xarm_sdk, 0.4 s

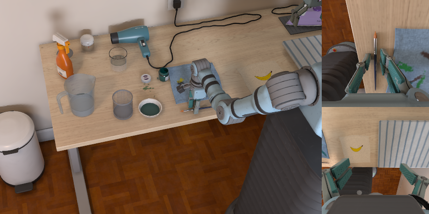R 552 -212 278, 0 0 -100, 0 -100 0, 120. L 429 298 18, 0 0 -100, 100 -7 0, 26. Camera -664 817 1415, 62 -21 -76, -28 -96 4
right.set_servo_cartesian([552.4, -212.3, 277.7, -180.0, 0.1, 0.0])
right.set_gripper_position(850)
left.set_servo_cartesian([429.1, 298.1, 18.4, -180.0, 0.1, 86.2])
left.set_gripper_position(182)

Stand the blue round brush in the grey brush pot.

right.set_servo_cartesian([552.7, -212.1, 277.6, -180.0, 0.1, 0.0])
left.set_servo_cartesian([429.2, 298.2, 18.1, -179.9, 0.1, 86.2])
left.set_gripper_position(97)
